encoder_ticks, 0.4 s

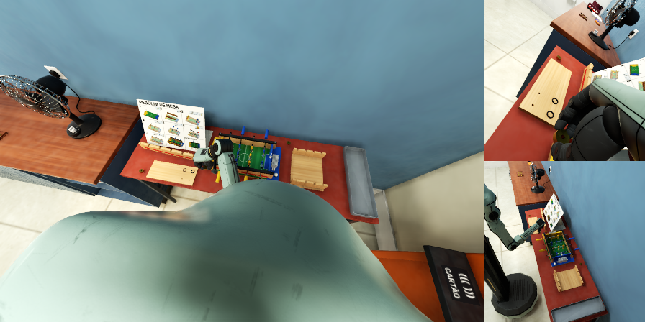R joints -34 4 103 31 -87 -54, 391 347 132, 0 0 -100, -4 100 0, 17, tips 20 39 148, 30 74 149, 8 75 149, -13 52 68. Torso joints 804. Base. Head 20 62. Camera 90 22 945, 44 16 -88, 34 -94 0
1663,2097,3223,2400,1060,1429,17,20,39,148,30,74,149,8,75,149,-13,52,68,804,0,0,2048,2276,2754

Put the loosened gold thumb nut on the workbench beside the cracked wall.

1639,2049,3169,2369,1199,1467,2,21,50,144,29,67,147,8,70,147,-13,52,68,804,0,0,2048,2276,2754
